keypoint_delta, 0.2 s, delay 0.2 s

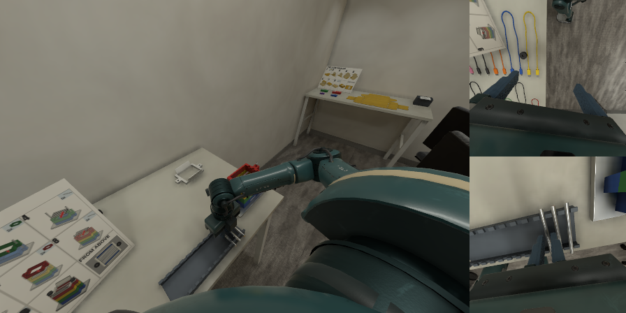R -36 540 275, 0 100 0, 67 0 74, 13. L -431 353 -274, 0 100 0, 58 0 -81, 110. Base. Head -36 37. Camera 581, 0 61 80, 100 0 0

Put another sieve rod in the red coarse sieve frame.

R498510500500501500500501500 L500500500 B500500500
